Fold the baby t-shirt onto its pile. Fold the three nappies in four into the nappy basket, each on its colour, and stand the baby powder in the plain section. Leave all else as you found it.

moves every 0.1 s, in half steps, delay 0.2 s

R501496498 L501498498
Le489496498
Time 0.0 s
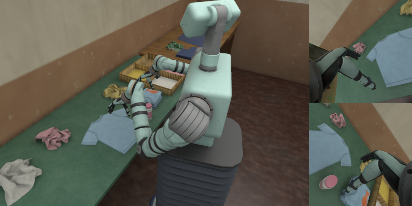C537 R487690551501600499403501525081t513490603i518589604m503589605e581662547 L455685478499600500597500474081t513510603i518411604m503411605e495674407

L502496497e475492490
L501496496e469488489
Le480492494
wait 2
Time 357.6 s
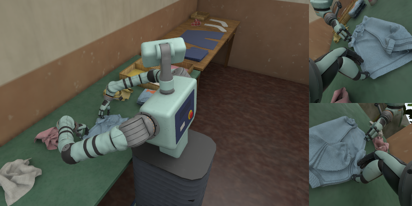C537 R419747543501600500438500422030t513518604i518561605m503560605e501683574 L395747495500600501461501408032t513483604i518438605m504438605e414688410

R503502499 L501502498
R503502499 L501502498
R501502498 L503502499
R501502498 L503502499
R503502499 L502502497
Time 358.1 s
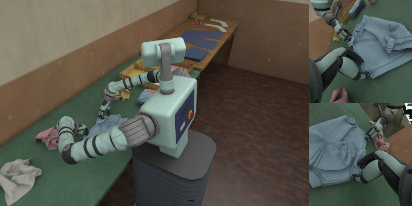C537 R418748543501600500438500422030t513518604i518560605m503560605e501684574 L395748495500600501461501408032t513483604i518438605m504438605e414688410

R503502499 L501502498
R503502499 L501502498
R503502499
R501502498
R501502498 Li500501500
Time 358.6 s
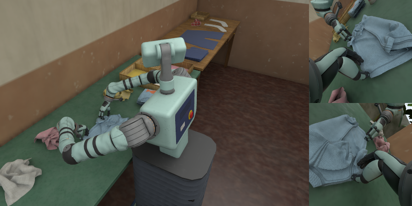C537 R419749543501600500438500422030t513518604i518561606m503560605e501685573 L395749495500600501461501408032t513483604i518438605m504438605e415689411

hold
R503502499
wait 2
Rt500504500i500495500m500496500 L503502499t500495500i500506500m500505500
hold
Ri500495500m500496500 L501502498m500505500
Rt500504500i500494500m500496500 Lt500496500i500506500m500505500
Ri500494500m500496500 Lt500496500i500506500m500505500
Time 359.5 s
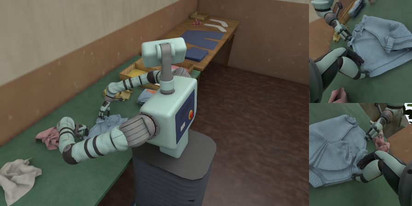C537 R419749543500600500437500422024t513521604i517558606m503557605e501685573 L395749495500600501461501408025t513479604i518442606m504442605e415689411

Rt500504500i500494499m500496500 Lt500496500i500506500m500505500
R502504501i500493499m500496500 Lt500496500i500507500m500505500
Rt500504500m500496500 Lt500496500i500507500m500505500
R503502499m500496500 Lt499495500i500507499m500505500
Rt499504500i500496500m500496500 Lt499495500i500508499m500505500
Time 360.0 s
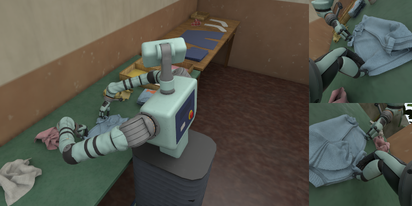C537 R418749543500600500437500422014t513525604i518551605m503552605e501685573 L395749495500600501461501408013t513475605i518448606m504449605e415689411

Rt500504500i500496500m500496500 Lt500495500i500508499m500505500
Rt500505500i500495500m500495500 Lt500495500m500505500
Rt500505500m500495500 L502502497t500494500i500501499m500506500
Rt500505500i500499499m500495500 Lt500494499m500506499
Rt500506500i500500499m500495500 Lt500492499m500507499
